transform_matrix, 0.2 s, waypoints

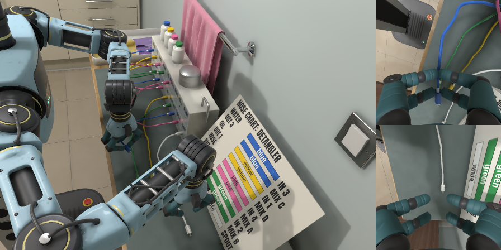R 417 -384 910, 0 0 -100, 100 0 0, 24, tips 19 -20 109, 19 20 109, -19 20 109, -19 -20 109. L 306 -106 883, 0 0 -100, 95 32 0, 0, tips 19 6 110, 19 -8 110, -19 -13 108, -19 12 108. Base. Camera 224 -723 1590, 31 65 -69, 93 -34 10
right matrix: 0.001 1.000 0.001 0.417 1.000 -0.001 0.000 -0.384 0.000 0.001 -1.000 0.910; gripper: 0.024; thumb: 0.019 -0.020 0.109; index: 0.019 0.020 0.109; middle: -0.019 0.020 0.109; ring: -0.019 -0.020 0.109
left matrix: -0.322 0.947 0.001 0.306 0.947 0.322 0.005 -0.106 0.004 0.002 -1.000 0.883; gripper: 0.000; thumb: 0.019 0.006 0.110; index: 0.019 -0.008 0.110; middle: -0.019 -0.013 0.108; ring: -0.019 0.012 0.108
base: 0.000 0.000 0.000

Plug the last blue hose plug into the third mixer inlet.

right matrix: 0.011 1.000 -0.004 0.417 1.000 -0.011 0.002 -0.383 0.002 -0.004 -1.000 0.910; gripper: 0.025; index: 0.019 0.021 0.109; middle: -0.019 0.021 0.109; ring: -0.019 -0.021 0.109
left matrix: -0.502 0.865 -0.001 0.317 0.865 0.502 0.005 -0.083 0.005 0.002 -1.000 0.899; thumb: 0.019 0.001 0.106; index: 0.019 0.001 0.104; middle: -0.019 -0.007 0.104; ring: -0.019 0.006 0.104
base: 0.000 0.000 -0.001
